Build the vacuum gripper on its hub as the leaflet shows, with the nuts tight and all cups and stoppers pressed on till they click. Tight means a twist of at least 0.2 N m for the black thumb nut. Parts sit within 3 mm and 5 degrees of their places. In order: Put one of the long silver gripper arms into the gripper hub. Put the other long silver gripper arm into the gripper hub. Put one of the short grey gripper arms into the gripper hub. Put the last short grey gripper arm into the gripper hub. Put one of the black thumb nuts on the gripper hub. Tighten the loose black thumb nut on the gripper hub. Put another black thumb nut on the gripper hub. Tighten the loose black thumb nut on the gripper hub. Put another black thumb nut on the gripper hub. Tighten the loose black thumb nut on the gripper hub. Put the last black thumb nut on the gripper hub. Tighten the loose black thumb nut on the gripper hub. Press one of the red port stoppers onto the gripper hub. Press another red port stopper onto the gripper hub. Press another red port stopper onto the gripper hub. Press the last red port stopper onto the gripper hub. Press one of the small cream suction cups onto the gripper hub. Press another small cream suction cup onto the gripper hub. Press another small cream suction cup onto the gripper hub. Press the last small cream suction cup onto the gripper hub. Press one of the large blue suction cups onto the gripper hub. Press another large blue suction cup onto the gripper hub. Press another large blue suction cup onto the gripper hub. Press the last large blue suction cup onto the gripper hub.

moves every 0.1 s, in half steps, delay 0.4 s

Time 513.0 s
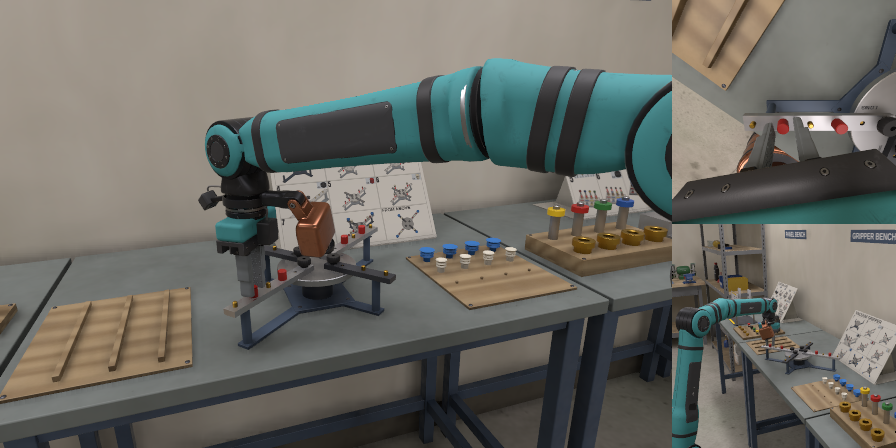C518 R466582420500600500534500594027

R616472572500506500508
R633484583500506500500
R639490587500506500500
R641496589500508500500
R643496589500508500500
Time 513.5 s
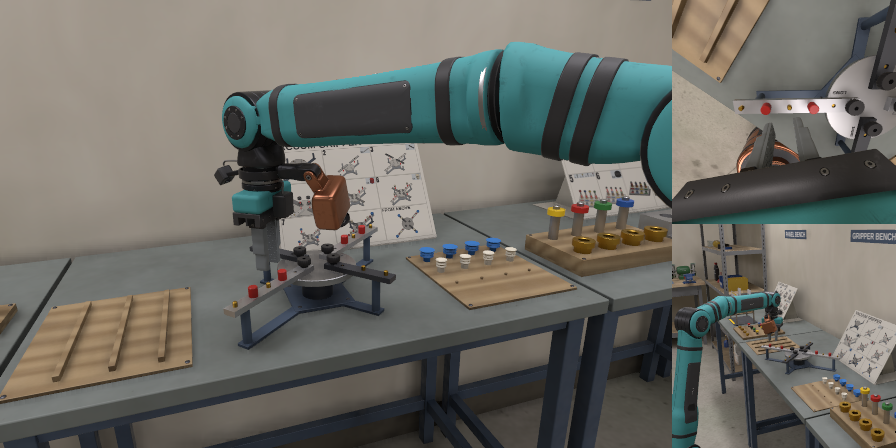C518 R474572426500600500536500593028

R643496589502508498500
R643498589502508498500
R643498589502508498500
R643500589
R643502589500506498500
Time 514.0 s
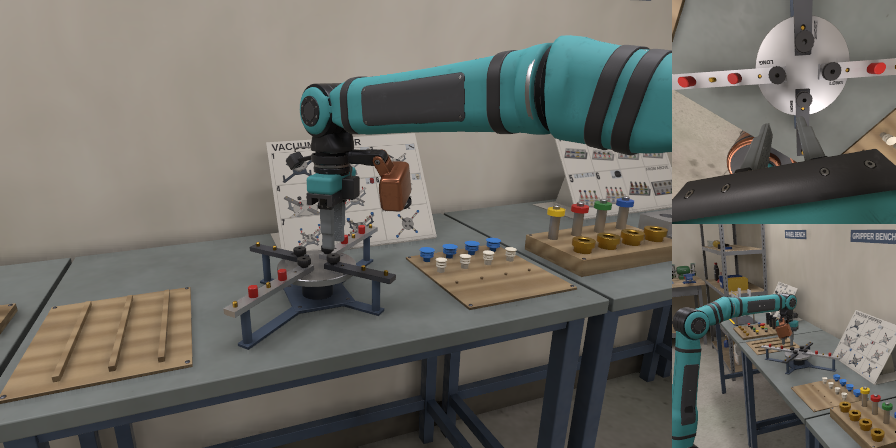C518 R502571444499600499540501592035

R641510587500508498500
R639522587500508498500
R633540583502508498500
R621562576502508498500
R598578560502508498500
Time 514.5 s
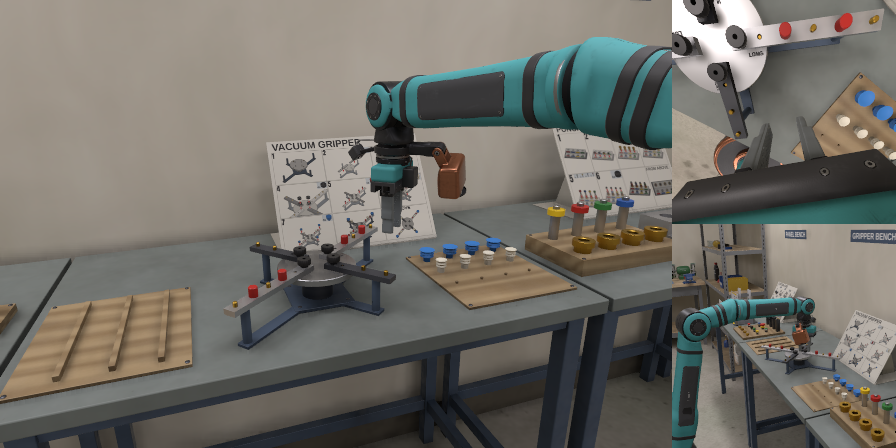C518 R530571463499600499544501590035

R567588542
R541582525502506498500
R519566509
R508544503
R502524500500502500500
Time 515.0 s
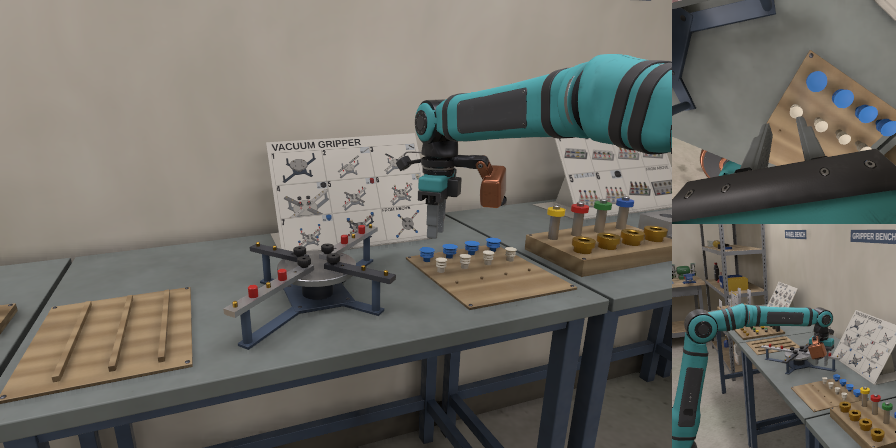C518 R554582479500600499549501587035

hold
hold
hold
hold
hold
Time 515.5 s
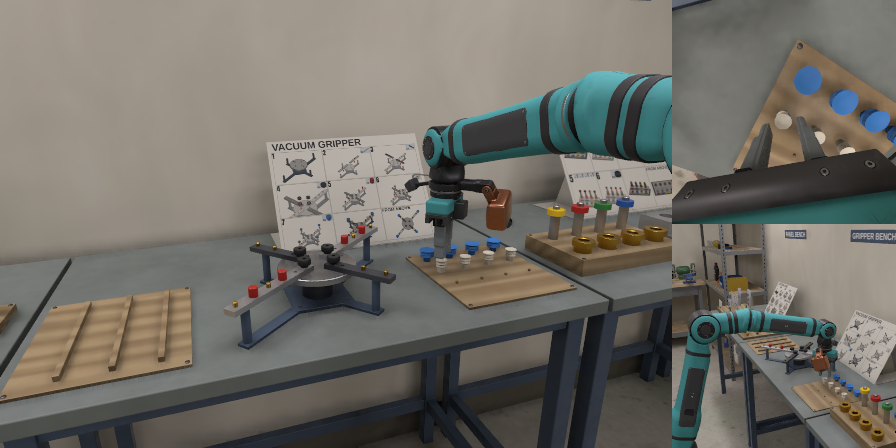C518 R558593482500600500551500586035

hold
R498498496
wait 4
R498510498
R498524498
R498532498500498500500
R498530498
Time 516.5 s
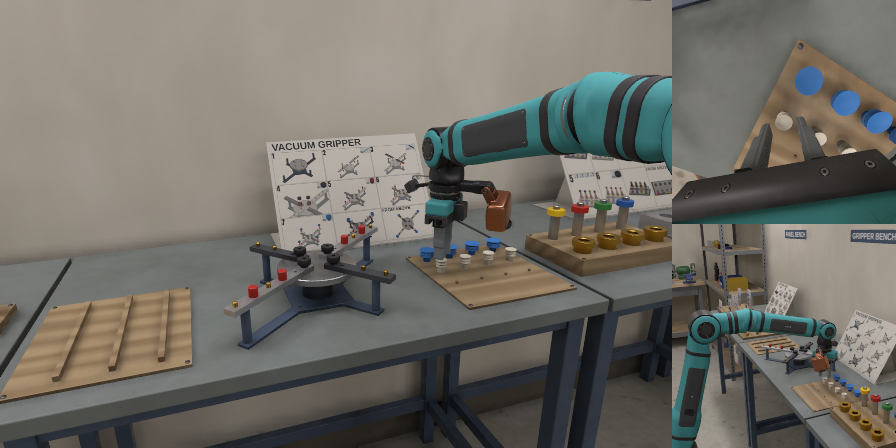C518 R557593482500600500552500586035

R500522498
R500514498
R500508498
hold
hold
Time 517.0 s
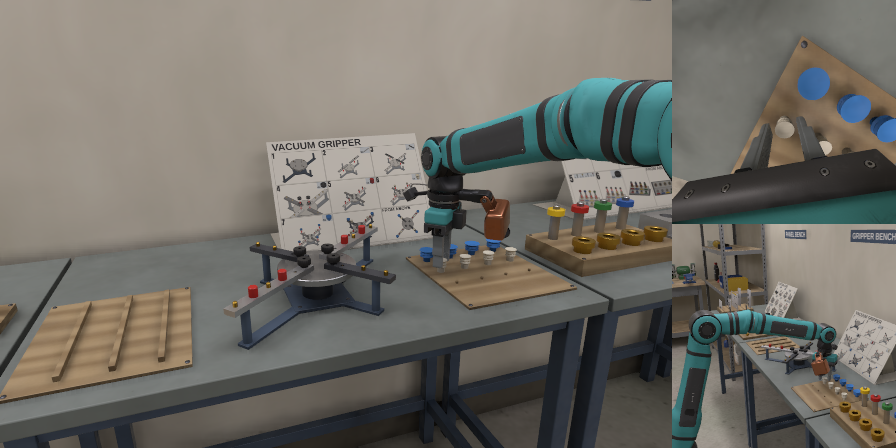C518 R557599482500600500551500586035

R500498498500500500465
hold
hold
hold
R500494498
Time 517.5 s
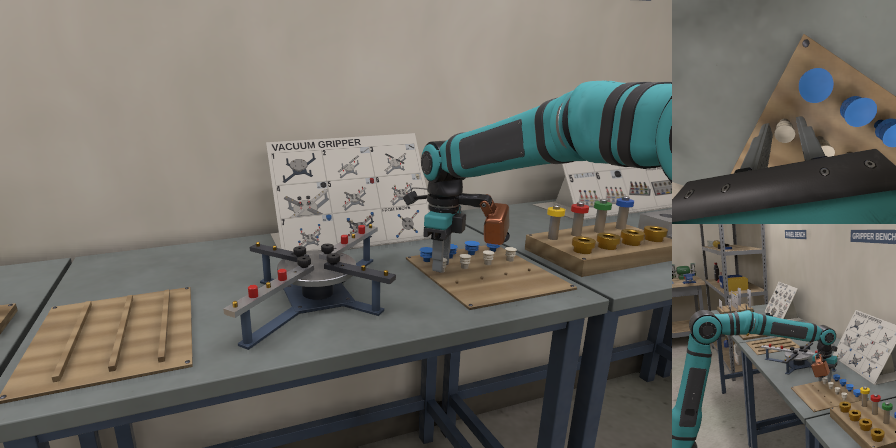C518 R557600482500600500551500586035

R500486498
R500474498
R500458498
R500450498
R500458498
hold
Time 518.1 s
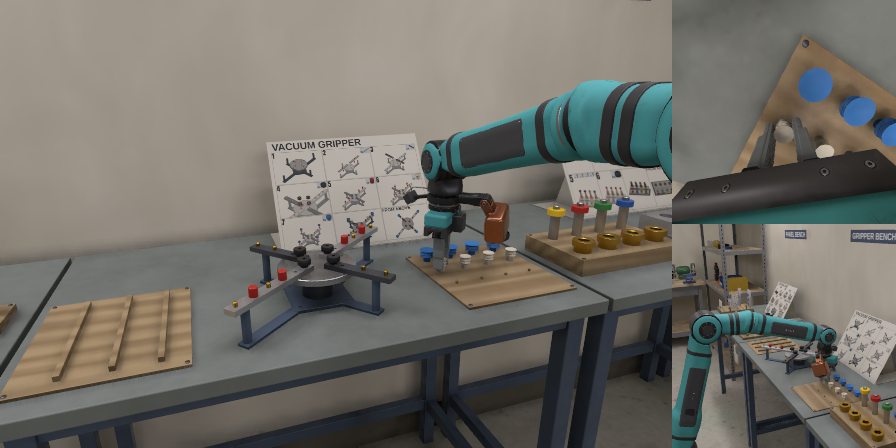C518 R557599482500600500551500586024

R500490500
hold
hold
hold
R494484498502496500500
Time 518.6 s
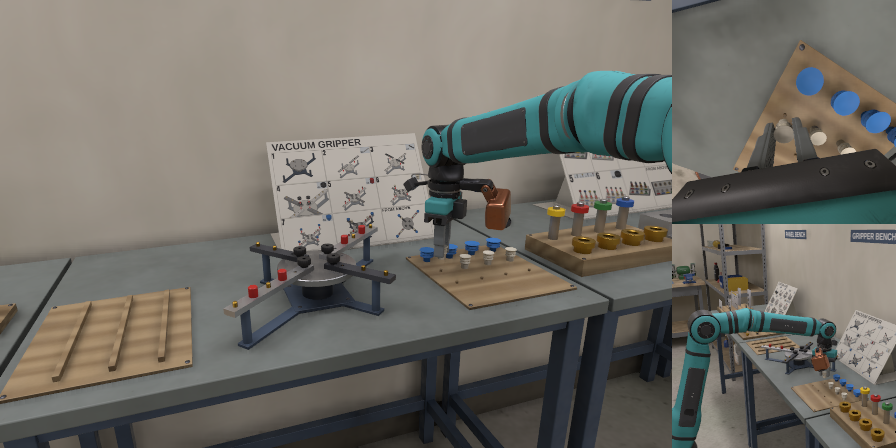C518 R557592481500600500551500586024

R486472499502492500500
R466458504500480500500
R445452507500472500500
R417448513500464500500
R393446515500460500500
R377448518500460500500
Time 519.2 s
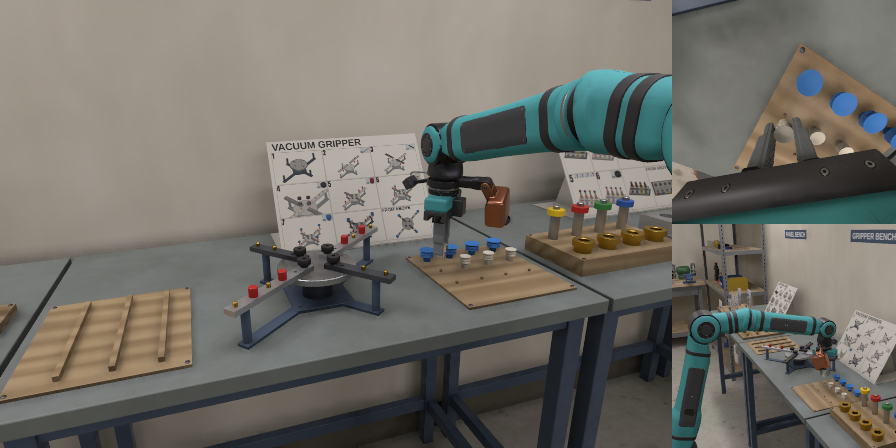C518 R556591482500600500549500587024

R368454520500460500500
R368456520500460502500
R373460518500460502500
R387466517500462502500
R405474512500466502500
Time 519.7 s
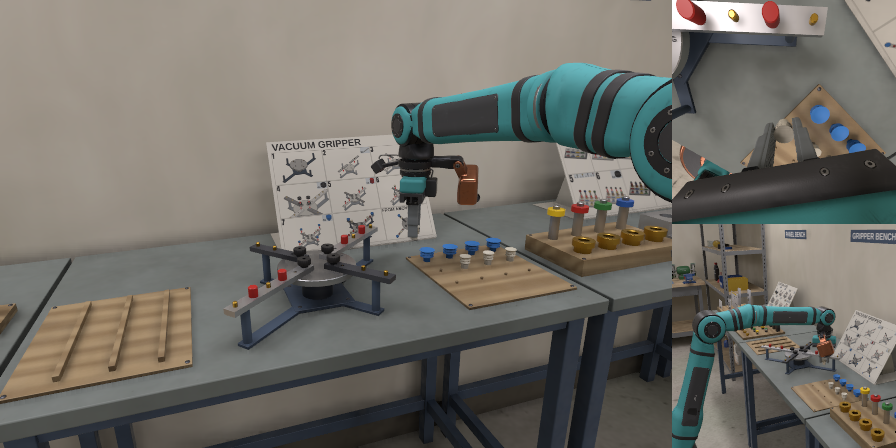C518 R539581484501600500527500596024

R433488508500474502500
R462500504500482502500
R482504501
R494504500500494500500
hold
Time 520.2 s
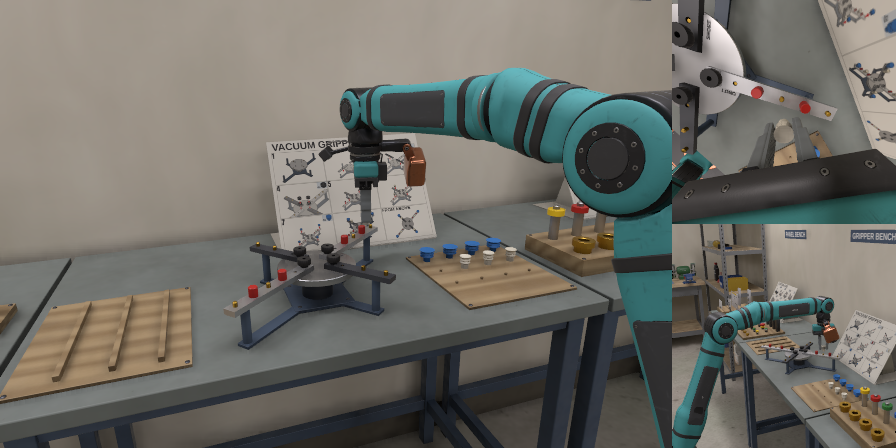C518 R514573488501600500500500600024

hold
hold
hold
hold
hold
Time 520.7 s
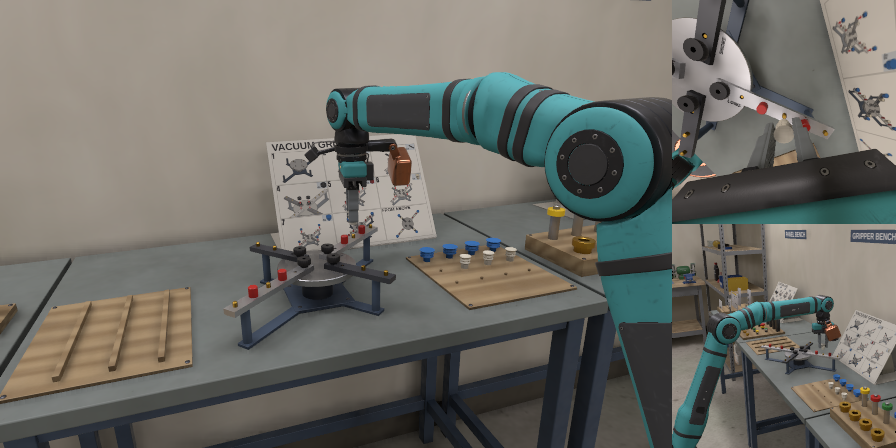C518 R509574488500600500491500600024

R504496500
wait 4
R502510498504500502500
R502522498506500502500
R502528496
R502526498
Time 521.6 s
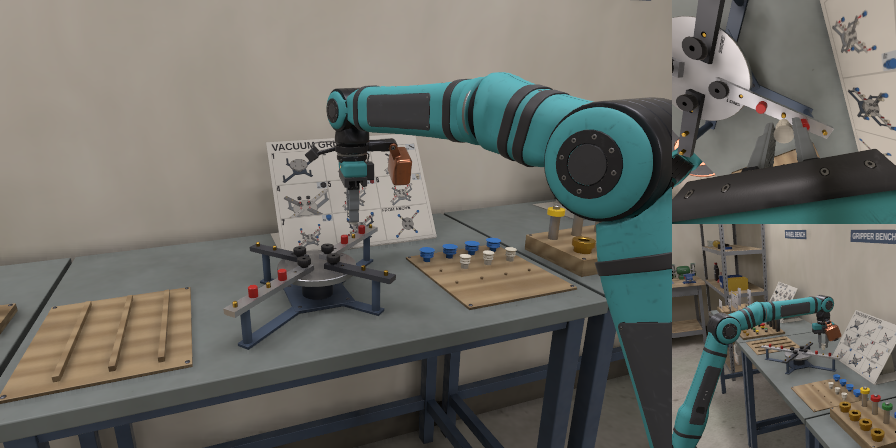C518 R509574489500600500491500600024

R500524498
R500522500
R502522498
R502522498
R502516498
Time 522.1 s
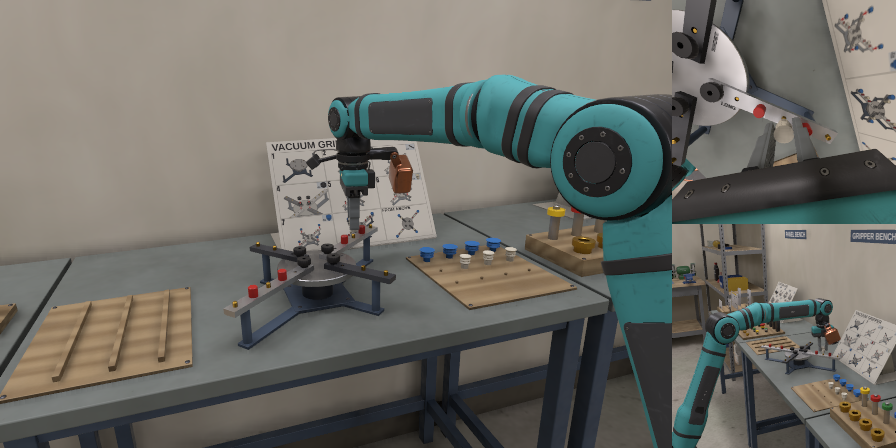C518 R510578489499600502491498600024

hold
hold
hold
R502502498
R502496498
